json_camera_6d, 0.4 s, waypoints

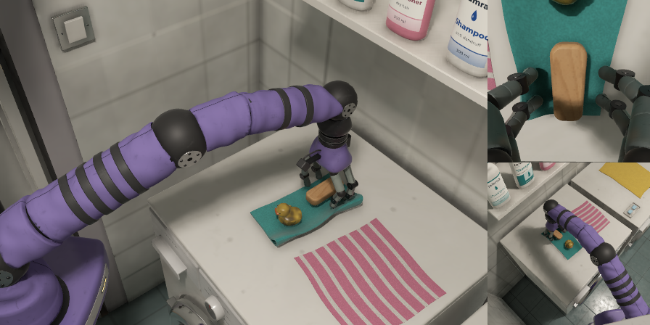R 186 58 1215, 2 71 70, -62 -54 56, 66, tips 19 -41 147, 18 41 147, -18 41 147, -18 -41 147. Camera 941, -2 -71 -71
{"arm": {"position": [0.186, 0.058, 1.215], "rotation": [-0.783, 0.449, -0.431, -0.622, -0.542, 0.565], "gripper": 0.066, "thumb": [0.019, -0.041, 0.147], "index": [0.018, 0.041, 0.147], "middle": [-0.018, 0.041, 0.147], "ring": [-0.018, -0.041, 0.147]}}

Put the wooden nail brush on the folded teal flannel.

{"arm": {"position": [0.186, 0.052, 1.209], "rotation": [-0.783, 0.449, -0.431, -0.622, -0.542, 0.565], "gripper": 0.069, "thumb": [0.019, -0.042, 0.146], "index": [0.018, 0.043, 0.147], "middle": [-0.018, 0.043, 0.147], "ring": [-0.018, -0.043, 0.147]}}
